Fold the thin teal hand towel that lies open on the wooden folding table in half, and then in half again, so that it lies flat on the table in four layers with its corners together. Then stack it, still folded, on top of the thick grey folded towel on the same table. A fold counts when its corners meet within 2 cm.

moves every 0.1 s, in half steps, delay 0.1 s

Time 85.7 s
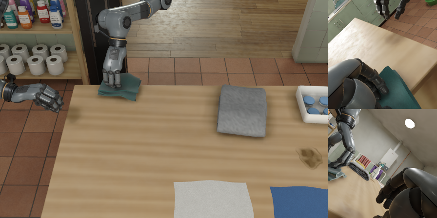C546 R408723468566575492575434491022t516528624i525566625m506566625r486566621e343672551 L451728508502600510519490598021t517471623i525434624m506435624r486434621e493697606

L521502467
L524502462i500499501
L525502460
L522502463
L522502466
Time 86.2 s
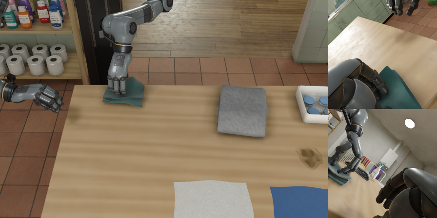C546 R408723468565575492575434491022t516528624i525566625m506566625r486566621e343672551 L457728499502599510519490598021t517471623i525434625m506435625r486434621e495696599

L520502469i500499500
L515504476r500500501
L508502486m500499501
Li500499500
Li500499500
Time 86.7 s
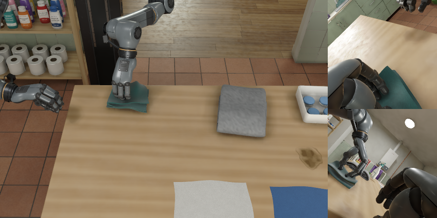C546 R408723468566575492575434491022t516528624i525566625m506566625r486566621e343672551 L461728493502600510519490598020t517471623i525434625m506435625r486435621e496695594

Li500499500r500499500
L500502500i500500501
L500480500i500500501
L499454501501502501500i500499500m500498500r500498500
L496452499506512500500i500500499r500499500
L491468497511524497500t500501500
L490482496513530496500
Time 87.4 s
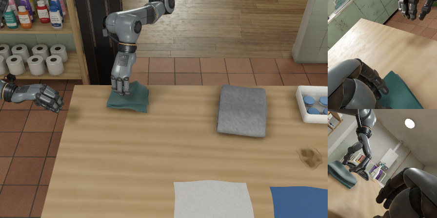C546 R408723468566575492575434491022t516528624i525566625m506566625r486566621e343672551 L461721493502599511523488597021t517471623i525434625m506433625r486433621e497695591

L490490493514532494500t500502500i500499500
L489494494514530494500t500501500
L490494496513530493500t500501500i500499500r500499500
L490494496511530494500i500499500
L489492497510532493500t500501500i500499500m500499500r500499500
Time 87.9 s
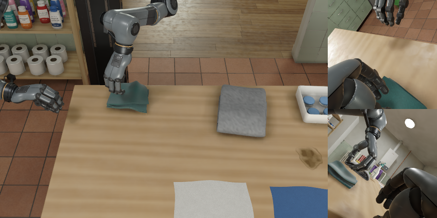C546 R408723468565575492575434491022t516528624i525566625m506566625r486566621e343672551 L458718492513597522548475584023t517473623i525434625m506433625r486433621e499690579

L489494497511532491500
L490494496511530491500t500501500i500499500m500499500r500499500
L490494496510530490500
L489494497508530489500t500501500i500499500m500499500r500499500
L487496499508530489500i500499500
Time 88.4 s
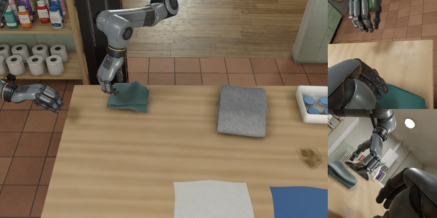C546 R408723468565575492575434491022t516528624i525566625m506566625r486566621e343672551 L456716491528593525568462563026t516474623i525432625m506432625r486432621e499685568

L486500497508530489500t500502500i500499500m500499500r500499500
L486504497508530489500i500499500
L486506497507530487500i500499500m500499499r500499500
L487506499504530487500
L486506500504530487500t500501500i500499500m500499500r500499500
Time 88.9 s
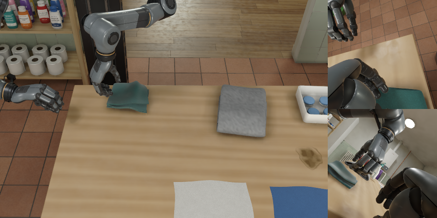C546 R408723468565575492575434491022t516528624i525566625m506566625r486566621e343672551 L453717490545586522578450537029t516476623i526431625m506431625r485431621e496680559

L486506500504532487500
L487508499504532487500i500499500m500499500r500499500
L489508500503530486500m500499500
L486506500501530487500t501501500i500499500r500498500
L486506500501530487500i500499500m500499500
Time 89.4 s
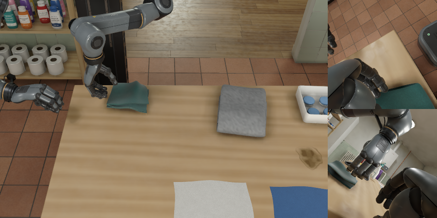C546 R408723468565575492575434491022t516528624i525566625m506566625r486566621e343672551 L450718489561579509578438511031t516477623i526429625m506429624r485429621e493676554

L487506502500530486500t500502500i500499500m500499500
L490514501498528487500m500499500
L493524499499526490500
L497532500499516493500
L504536501
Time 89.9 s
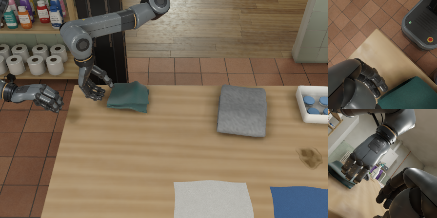C546 R408723468566575492575434491022t516528624i525566625m506566625r486566621e343672551 L447722488570571491570429491034t517479623i526428625m506428624r485428621e490674551

L504526501
L503512500500500500500
L500502500
hold
hold
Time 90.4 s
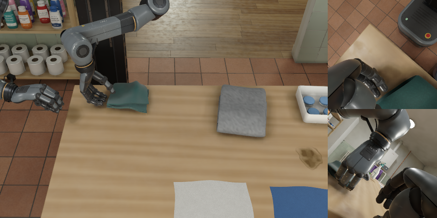C546 R408723468565575492575434491022t516528624i525566625m506566625r486566621e343672551 L448727488571570489569428489034t517479623i526428625m506428624r485428621e490675552

hold
L506504500
L508508500
L513506498
L514502497
L514498497
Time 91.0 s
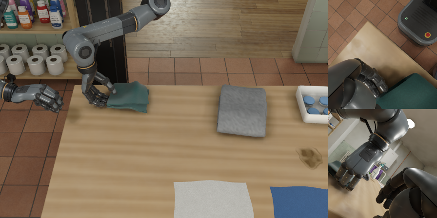C546 R408723468566575492575434491022t516528624i525566625m506566625r486566621e343672551 L450728488571570489569428489034t517479623i526428625m506428624r485428621e491675552

L513494498
L513492498
L514490497
L513490498
L510492499
